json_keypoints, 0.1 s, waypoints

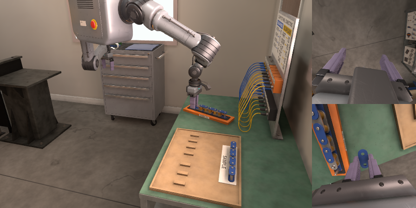R 319 -359 942, 0 0 -100, -99 -16 0, 24. L 361 501 1008, 0 0 -100, 0 -100 0, 94. Base. Camera -777 -1092 1539, 66 63 -41, 68 -73 -2
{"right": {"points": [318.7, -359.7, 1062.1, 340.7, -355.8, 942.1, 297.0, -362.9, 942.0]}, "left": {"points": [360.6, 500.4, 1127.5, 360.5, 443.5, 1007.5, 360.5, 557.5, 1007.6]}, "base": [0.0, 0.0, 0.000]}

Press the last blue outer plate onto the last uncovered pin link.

{"right": {"points": [383.5, -318.7, 1059.3, 393.9, -317.6, 939.3, 373.7, -319.7, 939.2]}, "left": {"points": [360.8, 499.8, 1127.6, 360.8, 442.8, 1007.6, 360.8, 556.8, 1007.6]}, "base": [0.0, 0.1, 0.000]}
